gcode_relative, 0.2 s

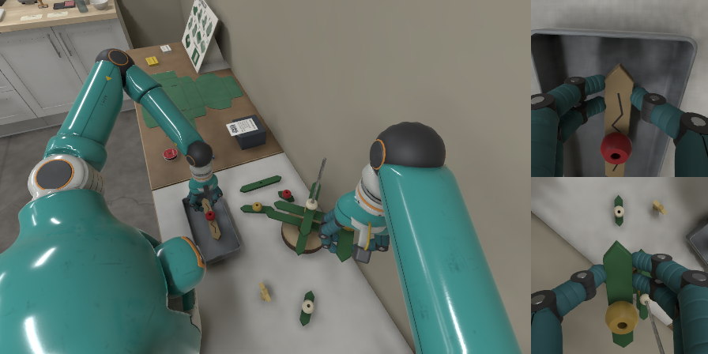R 420 -161 1202, -2 2 -100, -64 76 3, 20, tips 0 -20 145, 12 18 146, -12 17 146. L 291 269 875, -8 -1 -100, 99 -16 -8, 20, tips 0 18 145, 12 -19 146, -12 -19 146. Base. Camera 181 -255 1646, 35 52 -78, 85 -53 2

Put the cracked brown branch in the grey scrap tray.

T1 G91 G1 X0.0 Y0.0 Z0.0 A0.0 B0.0 C0.0 S5.3
T2 G91 G1 X-0.4 Y-0.3 Z-9.5 A0.0 B0.0 C0.0 S5.2
T2 M100 (thumb) 0.0 2.6 1.5
T2 M100 (index) 0.0 -1.6 0.7
T2 M100 (middle) 0.0 -1.7 0.8
